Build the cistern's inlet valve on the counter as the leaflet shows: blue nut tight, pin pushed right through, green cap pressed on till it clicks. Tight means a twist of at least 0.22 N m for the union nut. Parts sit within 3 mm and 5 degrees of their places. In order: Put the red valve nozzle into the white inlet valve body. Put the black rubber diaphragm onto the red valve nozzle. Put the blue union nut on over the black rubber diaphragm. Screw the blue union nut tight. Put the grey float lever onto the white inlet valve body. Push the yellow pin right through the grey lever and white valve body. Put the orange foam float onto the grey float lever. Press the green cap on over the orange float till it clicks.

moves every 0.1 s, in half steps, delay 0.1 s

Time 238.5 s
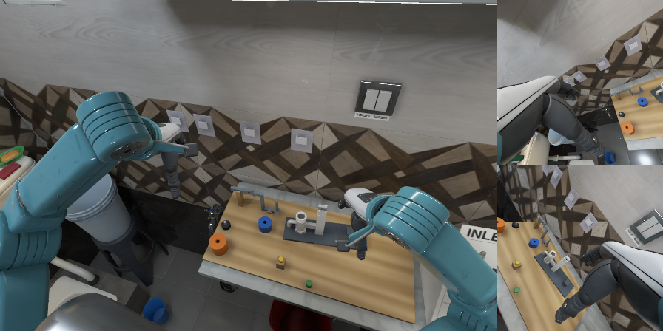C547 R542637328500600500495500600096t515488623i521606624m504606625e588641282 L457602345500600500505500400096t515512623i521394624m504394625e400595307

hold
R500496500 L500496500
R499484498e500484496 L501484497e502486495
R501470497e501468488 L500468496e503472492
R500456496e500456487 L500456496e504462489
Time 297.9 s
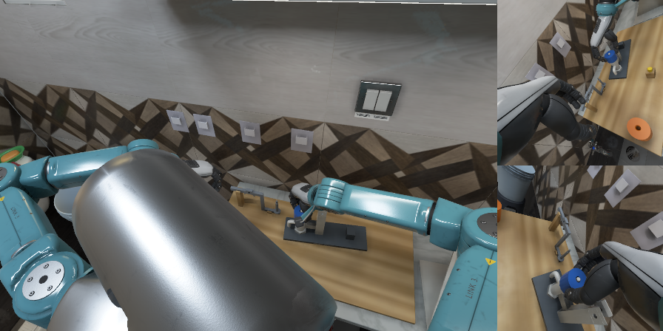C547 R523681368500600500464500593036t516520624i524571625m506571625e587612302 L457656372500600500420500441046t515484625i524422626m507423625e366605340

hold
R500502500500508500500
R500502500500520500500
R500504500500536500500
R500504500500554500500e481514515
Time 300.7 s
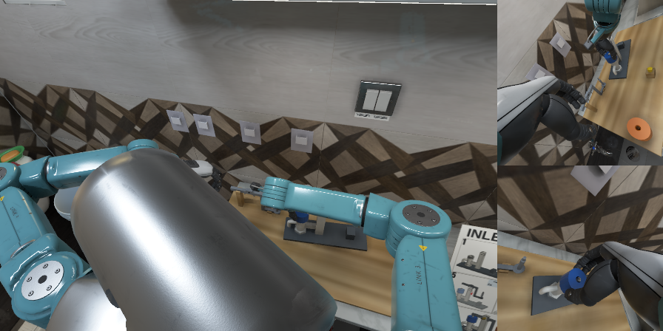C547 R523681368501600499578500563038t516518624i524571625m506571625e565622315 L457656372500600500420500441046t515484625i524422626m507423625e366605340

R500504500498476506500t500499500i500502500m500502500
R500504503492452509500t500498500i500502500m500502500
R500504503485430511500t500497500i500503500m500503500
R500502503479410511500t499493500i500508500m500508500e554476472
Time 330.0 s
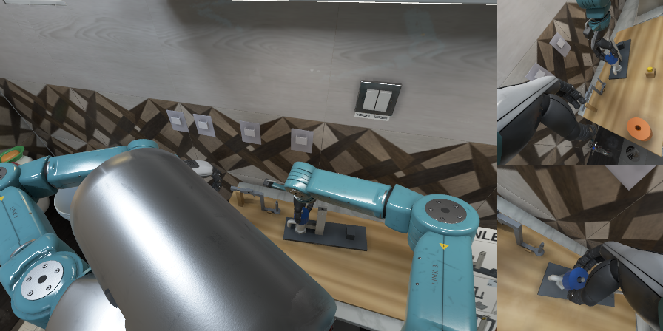C547 R523685368484596477554528579038t512521624i525573625m506575625e572615313 L457656372500600500420500441046t515484625i524422626m507423625e366605340

hold
Rt511523494i497490498m499489497
Rt506511498i499495499m500495499 L491498498
Rt499500500i501500500m501500500 L480492493
R500500500497502497500t500499500i500501500m500501500 L459486486
Rt500499500i500502500m500502500 L439480478
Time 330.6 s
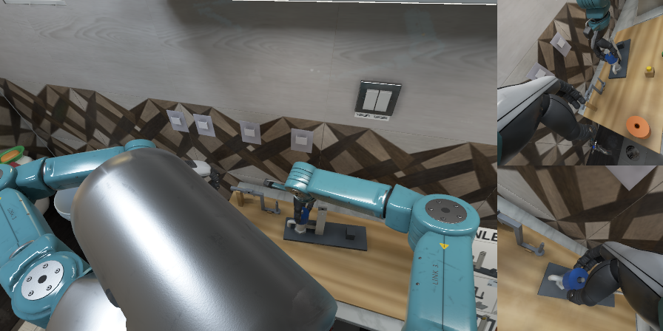C547 R523685369484596477554528579040t511519624i526573625m507575625e572615313 L454655371500600500419500441046t515484625i524422626m507423625e363604335

Rt501499500i499502500m500502500 L433478476
R500496500t501497500i500503500m500503500 L438478477
R500484500t502492500i499508500m500507500 L455490484
R500468500t503494500m500506500 L477508493
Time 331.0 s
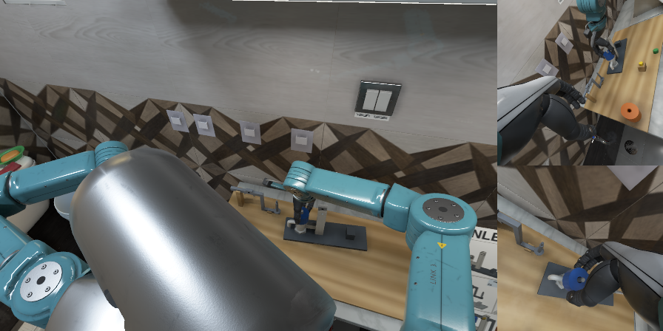C547 R523684368485596476555528579046t512517624i525577625m507578625e572615313 L440650365500600501420500441046t515484625i524422626m507423625e354604321

R486458509503496500500i499504500m500502500 L491514498
R468454525508492497500
R443464540514486493500t501500500
R424484553518482492500e431488533 L500500500
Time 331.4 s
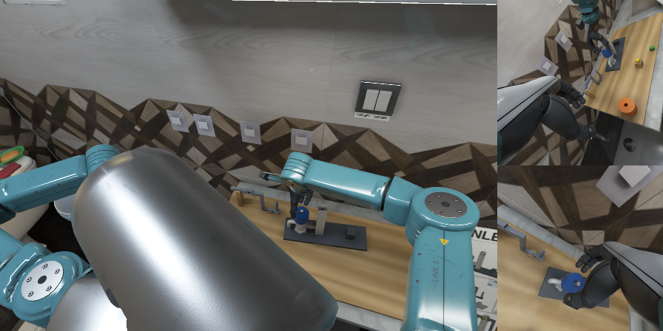C547 R519675372487597480552524582055t514512624i524582625m506582625e567611316 L439652365500600500419500441046t515484625i524422626m507423625e353604320

R415496561521480489500e414496534
R412498564522480490500
R416504559521480492500e416528520
R425512552521482492500e424544511
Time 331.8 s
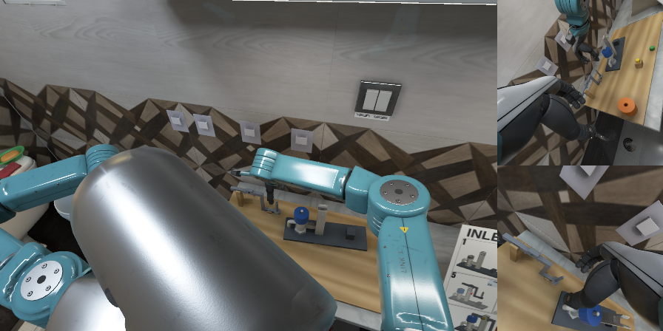C547 R501674385496600493540509591055t515512624i524582625m506582625e548612322 L439652365499600500420500441046t515484625i524422626m507423625e353604320

R450520536514488493500e443548501
R477526517e470544495
R495524506e490532494
R499514502503500500500
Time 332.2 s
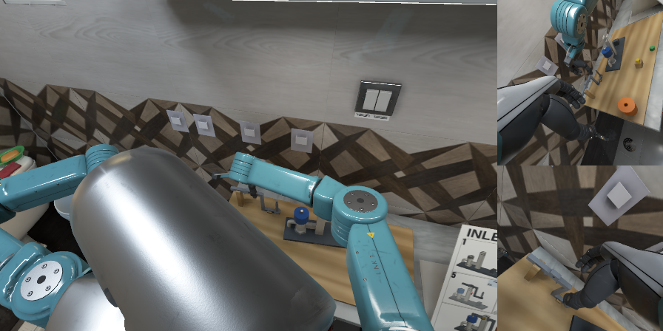C547 R492678391500600499534501594055t515512624i524582625m506581625e540621322 L439652365500600500420500441046t515484625i524422626m507423625e353604320

R500504500
hold
Rt500501500i500499500
R500506500t500506500i500494500m500494500
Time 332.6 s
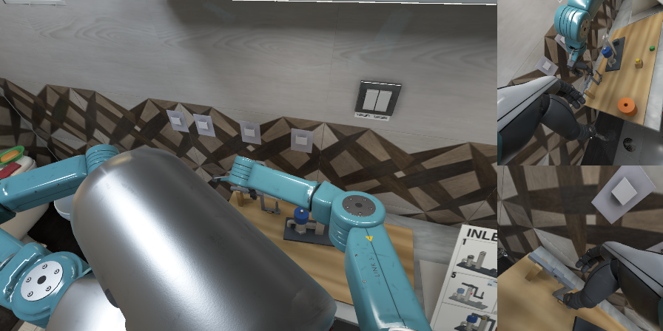C547 R492679392500600501534499594055t515512624i524582625m506581625e540621321 L439652365500600500420500441046t515484625i524422626m507423625e353604320

R500516500t500512500i500488500m500489500
R500522500t500512500i500488500m500488500
R500526500t500511500i500488500m500488500
R500524500t500509500i500495500m500495500e495524493
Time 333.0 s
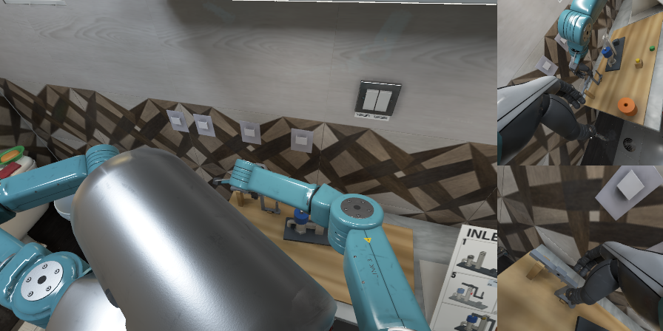C547 R492683392500600501534500594030t515524624i524569625m506569625e539624321 L439652365500600500420500441046t515484625i524422626m507423625e353604320

R500520500t500503500i500495500m500495500e497524492
R500512500t500503500i500497500e497516495
Ri499498500m500498500
Rt501510497i499495498m500495498
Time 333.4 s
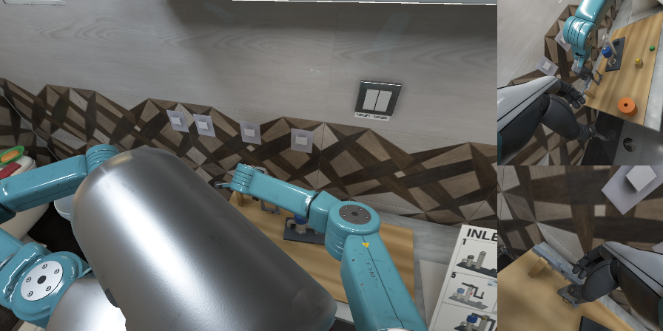C547 R492686392500600501534499594020t515529624i524564625m506564625e539627320 L439652365500600500420500441046t515484625i524422626m507423625e353604320

Rt500502500i500498500m500499500
Rt501508498i500495499m500496499
Rt500500501i500498501m500497501
R501500498500500503500t500501501i500497501
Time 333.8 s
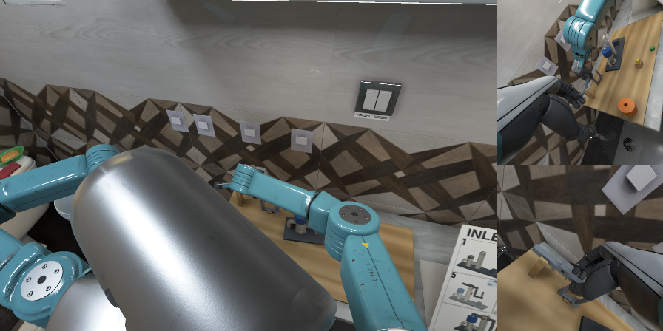C547 R492686392500600501534499594009t516536623i524560625m506560624e539627320 L439652365500600500420500441046t515484625i524422626m507423625e353604320

Rt499500502i500497501m500497501
Rt500503501i500495500m500495500
Rt500505500i500494500m500495500
Rt500504499i500498499m500499499
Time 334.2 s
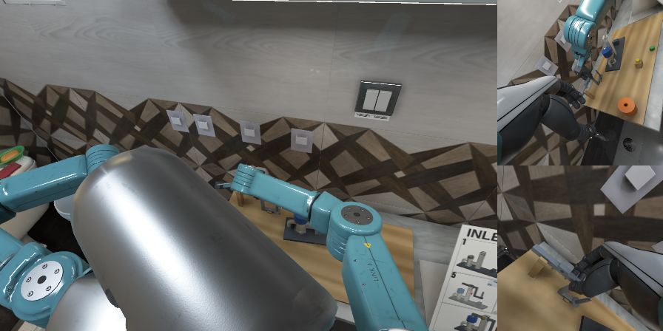C547 R492686391499600501534500594007t515535625i524557626m507557626e539627320 L439652365500600500420500441046t515484625i524422626m507423625e353604320

R499490502t501513495i499495497m499496497
R499472502t502521491i498491495m499492495
R500446500t503524490i497488495m499489495
R501426498
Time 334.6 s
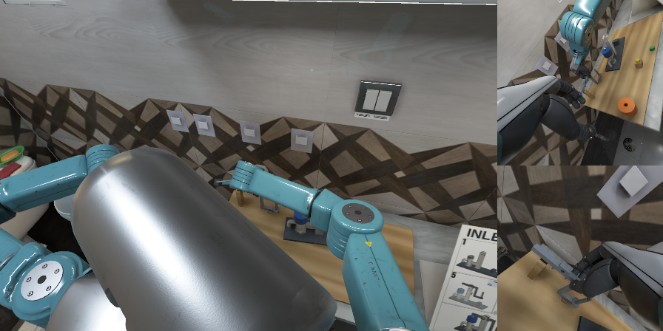C547 R492680392498600501534500594004t515537624i524556625m506557625e541625321 L439652365500600500420500441046t515484625i524422626m507423625e353604320

R507414492
R516412485500498500500e536454505
R532420470e554458499
R547432456500498500500e569470491
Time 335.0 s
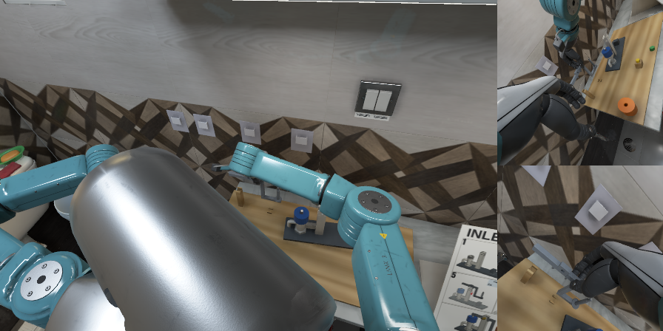C547 R495662388498600501533499594004t515537624i523556625m506556625e548616321 L438652365500600500420500441046t515484625i524422626m507423625e353604320

R559444445e584478480
R565454438498496499500e583482475
R569458433e586484466
R571460432497496500500e587484459
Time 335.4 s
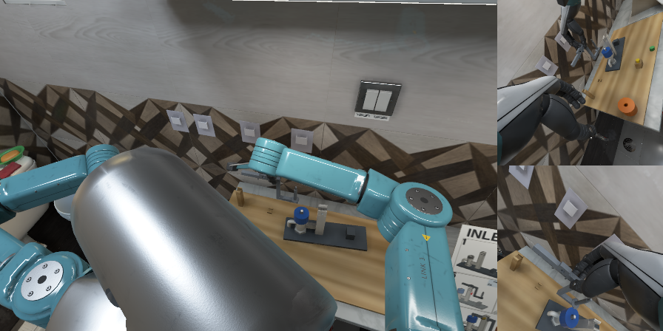C547 R507653377499600502531499595004t515537624i523556625m506556625e562613318 L439652365500600500419500441046t515484625i524422626m507423625e353604320

R574464434497496500500
R577470437497496500500
R584476446498496499500
R591484457498494499500
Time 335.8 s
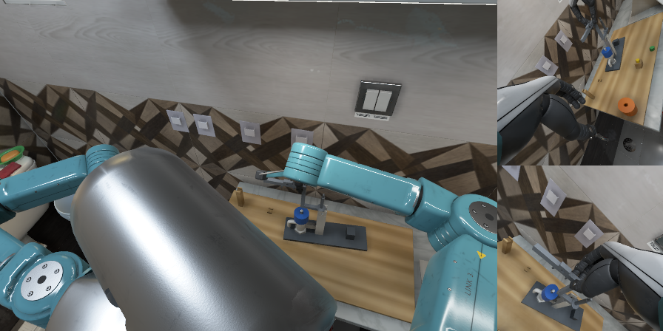C547 R526644363499600502528499596004t515537624i523556625m506556625e584610305 L439652365500600500420500441046t515484625i524422626m507423625e353604320

R589508480497492500500
R580536509497492500500e546512445
R561558522498494499500
R539570519500496497500
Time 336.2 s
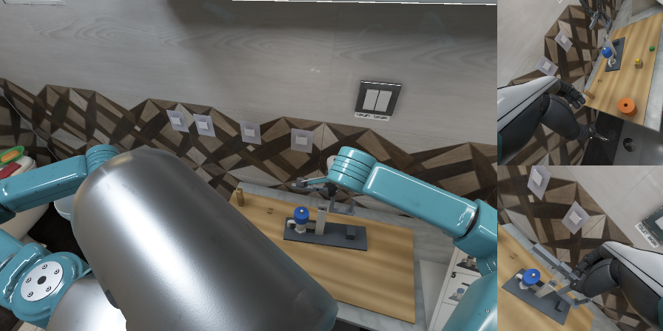C547 R542650362499600501523500597004t515537624i523556625m506556625e595613293 L439652365500600500420500441046t515484625i524422626m507423625e353604320

R522576511
R512574505500498500500
R504560501
R503544500500500500500
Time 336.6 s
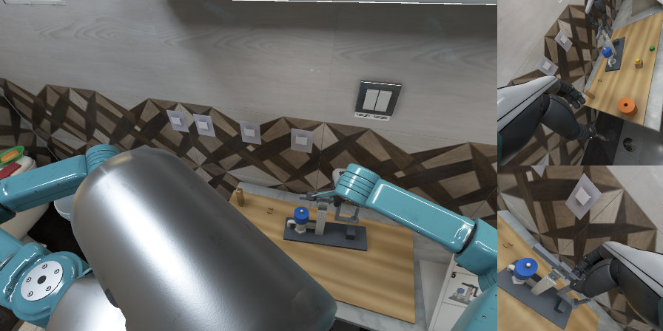C547 R545666364499600500521500598004t515537624i523556625m506556625e596620290 L439652365500600500420500441046t515484625i524422626m507423625e353604320

R500526500
hold
hold
R500500500
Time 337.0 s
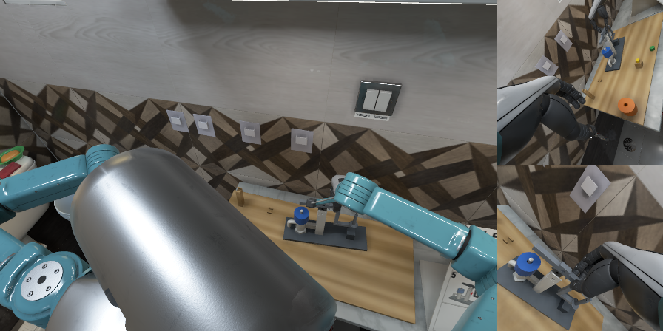C547 R545669364499600500521500598004t515537624i523556625m506556625e595622290 L439652365500600500420500441046t515484625i524422626m507423625e353604320

R498502499503500500500
R497506497506498500500
R498510496506498500500
R501512498
R500512500
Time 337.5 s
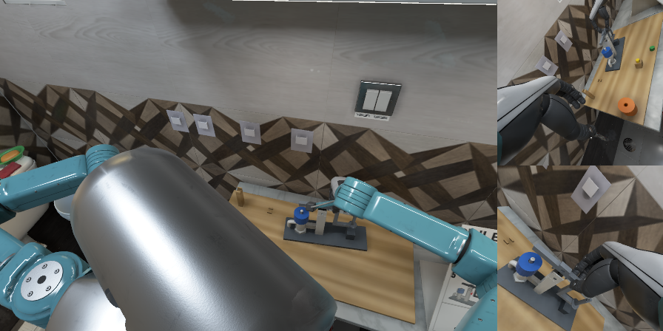C547 R545670364500600504520497598004t515537624i523556625m506556625e596624289 L439652365500600500420500441046t515484625i524422626m507423625e353604320

R500510500
R500510500e500498500
R500512500
R500512500t502522491
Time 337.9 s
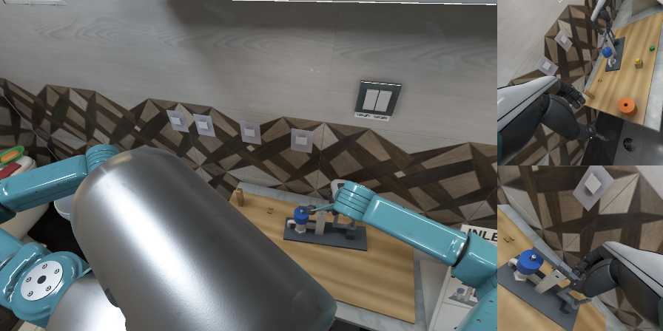C547 R545673364500600504520497598004t515537624i523556625m506556625e596624289 L439652365500600500420500441046t515484625i524422626m507423625e353604320

R500512500
R500510500
R500510500
R500510500
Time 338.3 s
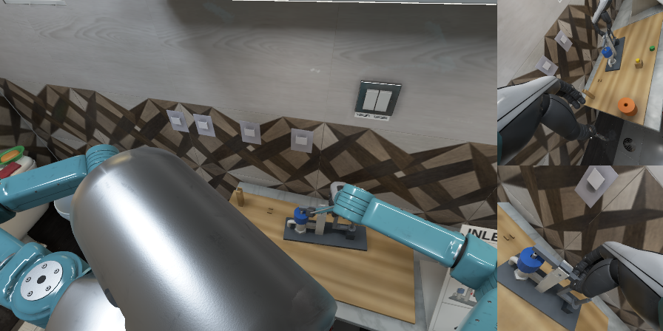C547 R545675364500600503520497598004t515537624i523556625m506556625e595625288 L439652365500600500420500441046t515484625i524422626m507423625e353604320

R500508500
R500506500
hold
hold
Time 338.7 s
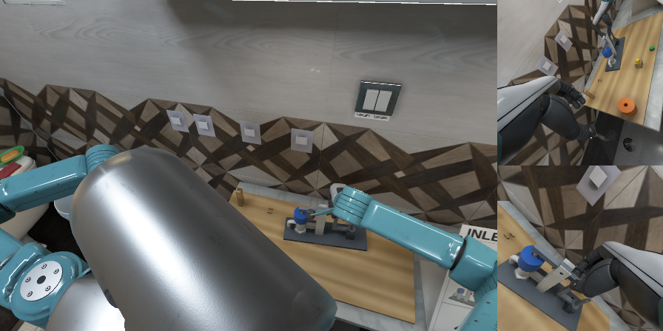C547 R545677364500600504520496598004t515537624i523556625m506556625e595626288 L439652365500600500420500441046t515484625i524422626m507423625e353604320

hold
R500504500 Lt500503501i499495501m499506498
Lt500512501i497486501m498518487
Lt500522500i495479500m499530469
Lt500524498i493481498m500525459
Lt500517497i494486496m501514468
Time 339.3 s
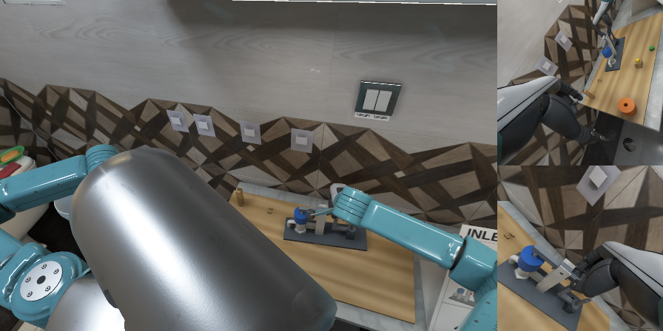C547 R545677364500600504520496598004t515537624i523556625m506556625e595626288 L439652365500600500420500441062t515504625i519401626m505452595e353604320

Lm501505483
Lm500502493
Lm500500494
hold
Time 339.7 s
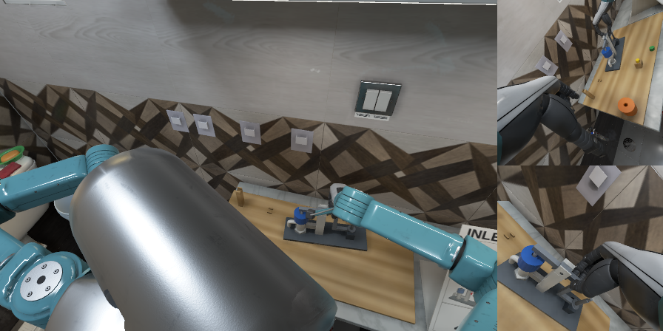C547 R545677364500600504520496598004t515537624i523556625m506556625e595626288 L439652365500600500420500441069t515512623i515399625m506457576e353604320

R500500500
hold
hold
hold
R500502500t502519493i499491497m499491495 L515508495494500495500t500494501i500501500
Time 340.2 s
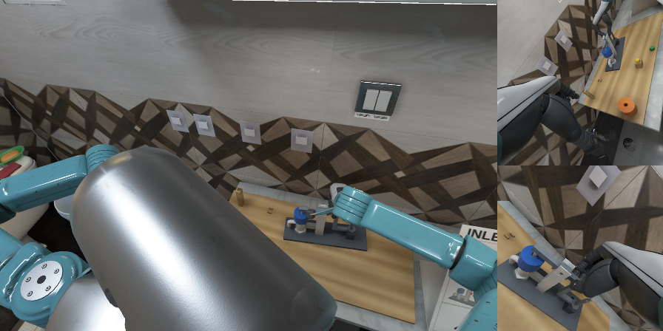C547 R545676364500600504520497598004t515537624i523556625m506556625e595626288 L439652365500600500420500441070t515512623i515399625m506456574e353604320

R500504500502500501500t501508498i499496499m500496498 L532518491487500491500t500488501i500506500
Rt500499500i499500500m500501500 L554530484479498484500t500484501i500510500
Rt500499500i499501500 L572538476475498480500t500486500
Rt500499500i500502500m500502500 L580544472470498476500t500487500i500509499
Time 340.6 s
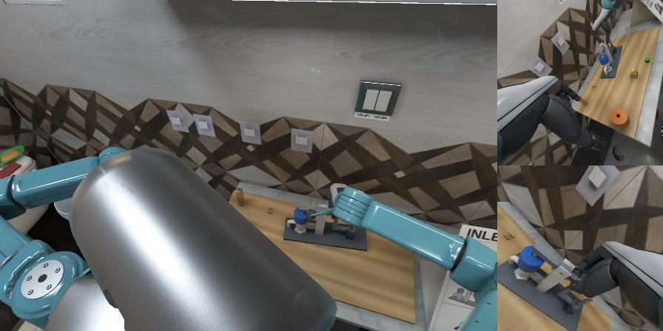C547 R545677364499600504520496598008t514535624i523557626m506558625e595626288 L450658361510599486420500440049t515496624i515409626m506456574e357605328

Rt500498500i500502500m500502500 L583546472469496475500t500486500i500511500
R500500500t500496500i500505500m500505500 L585546471469496475500t500486500i500512500
R500494500t501490500i500510500m500510500 L585548471469498475500t500489500i500512500
R500476500t501489500i501512500m500511500 L585548471469498475500t499500500i500502500e551536548
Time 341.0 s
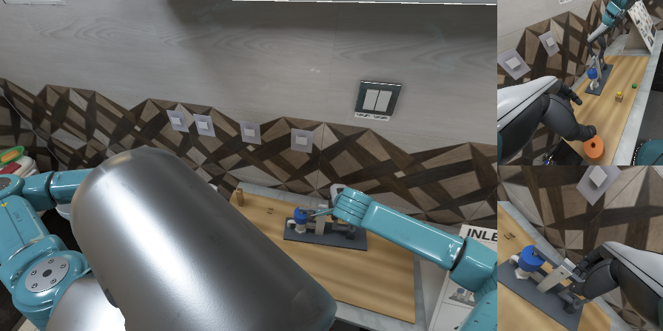C547 R545677364499600504520496598017t515530625i523563626m506563625e595626288 L469667354528589464421500438027t515481624i515422625m506456574e367612339

R502458494500498500500 L586548472469496475500t500496499i500506499m500500499e552540543
R509450465498488499500 L583548472470496474500t500499500i500504500m500500501e558548537
R517448435497478500500 L583548472470496474500t501497500m500500501
R523452411497472500500 L585548471469496475500t500497500i500504500m501500500
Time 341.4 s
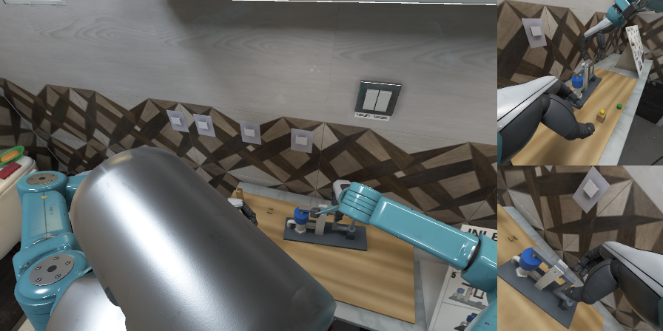C547 R547667357499600504512497599034t515522624i524571626m506571625e600620282 L487677348544572446423500437022t515479624i515427625m506456574e379622348

R525458402497468500500 L582548471470496476500t500500501i500501500
R525460399497468500500 L572550476474496478500t500497500i500504500m500500499
R525462399496468499500 L556550482479498482500t500501500i500499500m500500501
R524466406496470499500 L531542490488498489500
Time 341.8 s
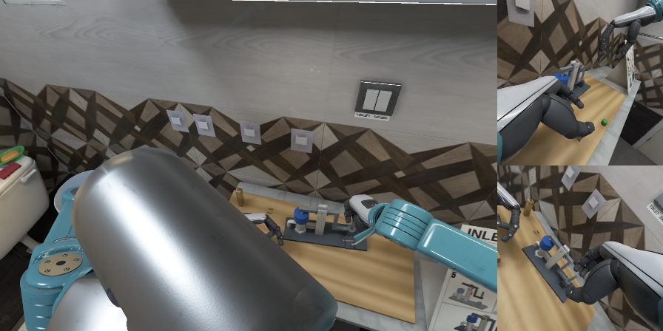C547 R553658336499600502489498599034t515522624i524572626m506571625e609613260 L503687342554552434423499436019t515477624i516430625m506456574e391641347

R522472421497472500500 L511532496m500500501
R514488448497482500500 L503518500
R508506473497490500500 L500508500
R504510490
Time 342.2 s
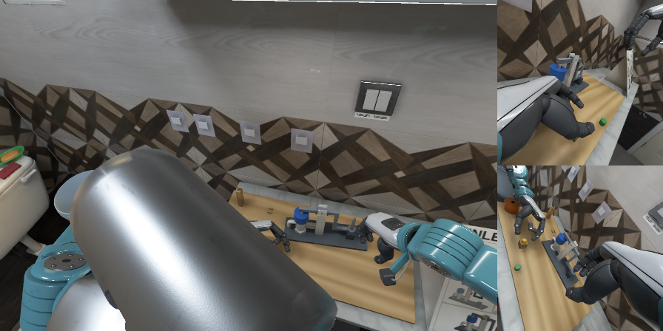C547 R556655324500600501475499597034t515522624i524572626m506571625e611609245 L505691341556550434424500435021t515478624i516428625m506456575e392646344

hold
R500502500
hold
L500502500t500498500i500502500
L500508500t500495500i500504500
L500516497
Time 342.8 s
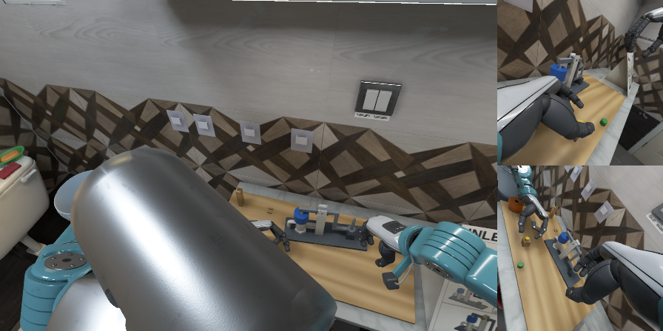C547 R556656323499600500475500597034t515522624i524572626m506571625e611609244 L505691341556551434424500435020t515478624i516429625m506456575e392646344

L500524497t500496500i500504500
L500528500t500497500i500504500
L500524500t500497500i500504500
L500516500t500497500i500504500
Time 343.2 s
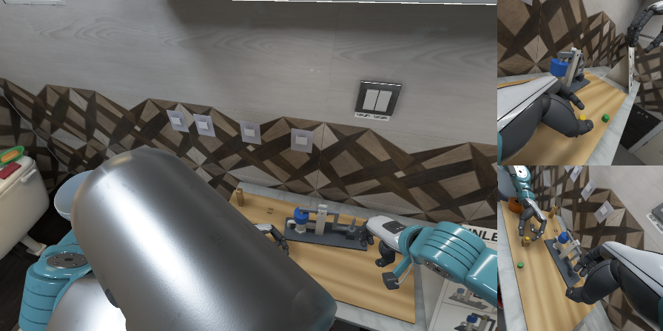C547 R556656323499600500475500597034t515522624i524572626m506571625e611609244 L505696341556550434424500435013t515473624i516434625m506456575e393651341

L500508500t500496500i500504500
Li500504500
Lt500496500i500505500
L500500500t499496500i500505500
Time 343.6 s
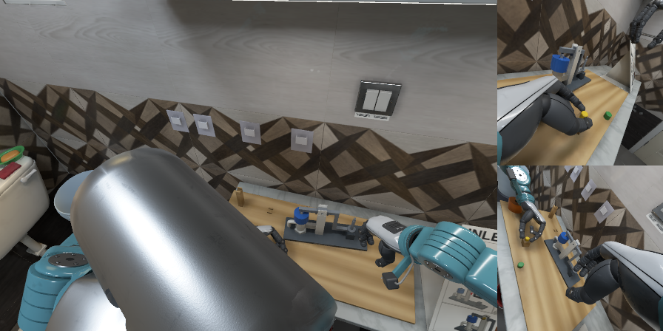C547 R556656323499600500475500597034t515522624i524572626m506571625e611609244 L505698341556550434424500435007t516469624i516438625m506456575e394651340

Li500505500
L500498500t499500500i500501500
L500484500t501496499i501506498m500500499
L500468500t502490497i502510496m500500497
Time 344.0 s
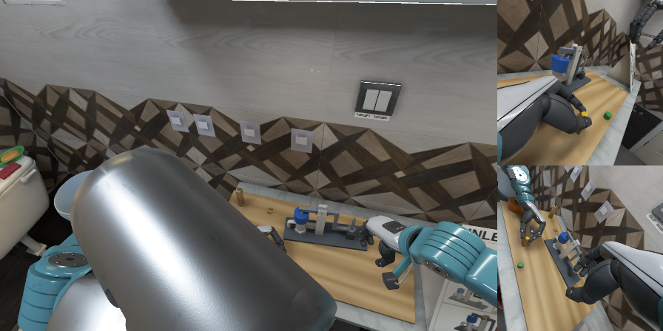C547 R556656323499600500475500597034t515522624i524572626m506571625e611609244 L505697341556550434424500435004t515467625i516441626m506456575e393650341

L502452501503500500500t502487495i502512495e492460525
L503446500507502498500i502511496m500500497e494452532
L506460502514502496500t501487496i502512496m500500497e500456530
L511478502520502496500m500500497e509460529
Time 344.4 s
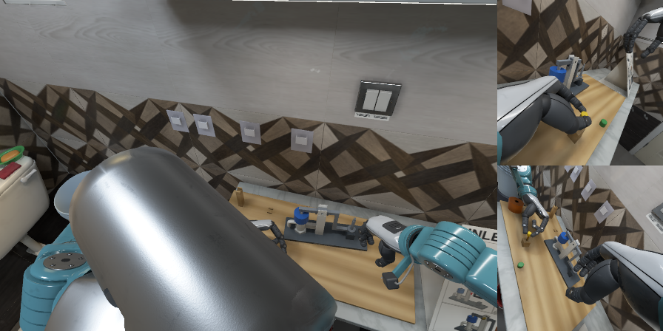C547 R556656323499600500475500597034t515522624i524572626m506571625e611609244 L505688341556553436424503435002t516466624i516442625m507456571e392641347

L517484499524502497500m500500497
L517484496525502496500e545412558
L517482499529502494500m500500497e559398557
L520482502543504493500
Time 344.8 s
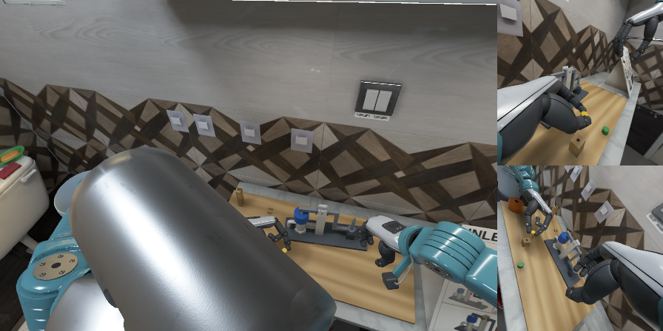C547 R556656323500600500475500597034t515522624i524572626m506571625e611608244 L509684341557561446423517438002t515466624i516442625m507456568e401625357

L526480504558504492500
L529478504563504492500m500500497e554454518
L531478504563504492500e539484507
L531480501563504492500e530502502
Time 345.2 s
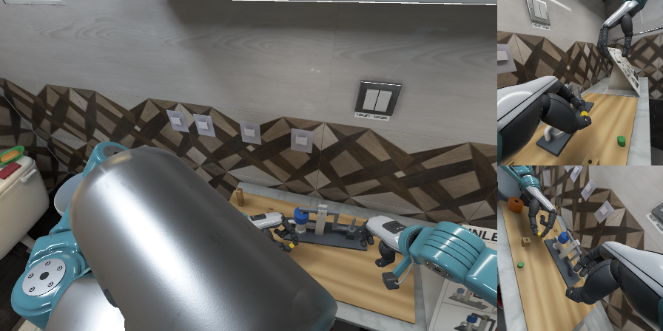C547 R556656323499600500475500597034t515522624i524572626m506571625e611608244 L515680343560575473423544453002t515466624i516442625m507456565e412614362

L533480499565504490500m500499498e528510501
L533480499565504490500e527518500
L533480499563504489500e528520498
L533482499563504489500e527524497
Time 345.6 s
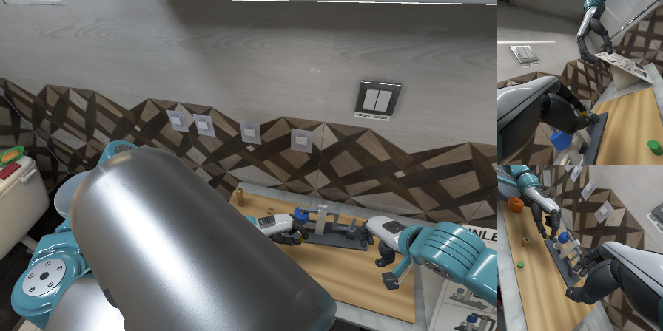C547 R556656323499600500475500597034t515522624i524572626m506571625e611609244 L522676345565576507426565481002t515466624i516442625m507455563e418617362

L533488505560504489500e534522495
L539500516549502493500e539518495
L543508524534502495500e539516495
L536514526517502496500e528514495
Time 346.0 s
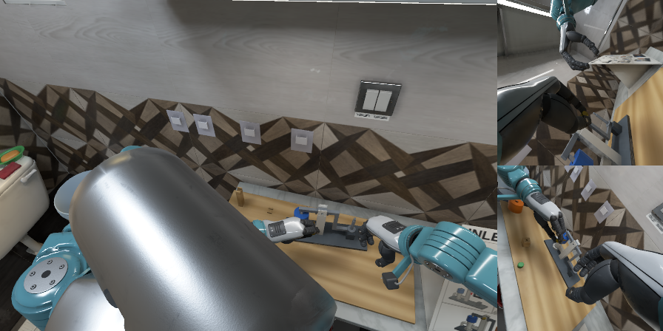C547 R556656323500600500475500597034t515522624i524572626m506571625e611608244 L530674348569564534430570510002t515466624i516442625m507455562e426621361

L521514521
L509508511
hold
hold
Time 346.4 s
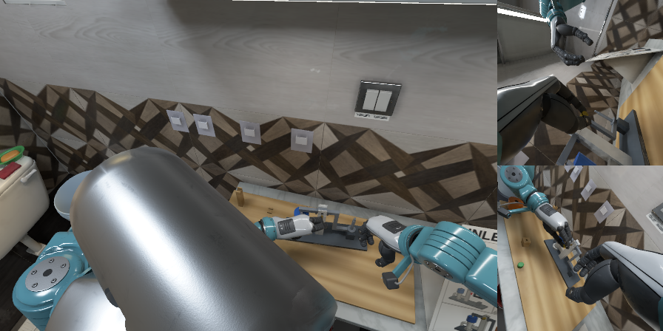C547 R556656323500600500475500597034t515522624i524572626m506571625e611608244 L534676352570561536431571514002t515466624i516442625m507455562e428622361

hold
L500500503500498500500
L503500505502496501500
L503500508
L504498511501498498500
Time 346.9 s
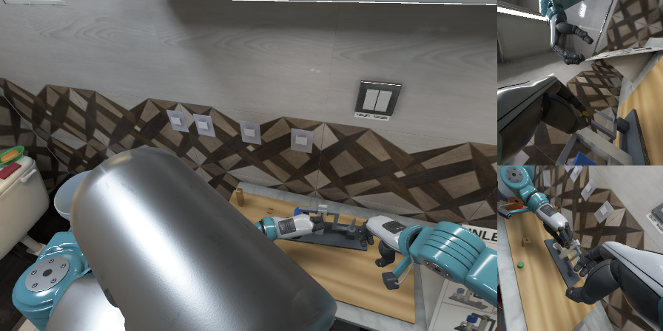C547 R556656323499600500475500597034t515522624i524572626m506571625e611608244 L534676353569561538430570513002t515466624i516442625m507455562e429622361

L502500513
L504500511
L504498511t503488496
L504498511
